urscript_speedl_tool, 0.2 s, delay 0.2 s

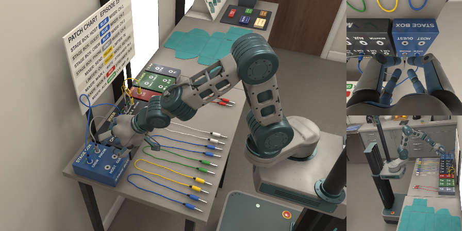R -192 777 697, -62 74 24, -74 -47 -48, 29, tips 0 -24 157, 24 0 158, 0 25 157, -24 0 158. Base. Camera 1758, 1 68 73, 100 -2 0

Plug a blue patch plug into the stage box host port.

speedl(in_tool([0.082, -0.062, -0.070, 0.33, 0.50, 0.06]), a=5)
rq_move(208)
set_thumb([0.000, 0.000, 0.000])
set_index([0.000, 0.000, 0.000])
set_middle([0.000, 0.000, 0.000])
set_ring([0.000, 0.000, 0.000])
set_base([0.000, 0.000, 0.00])
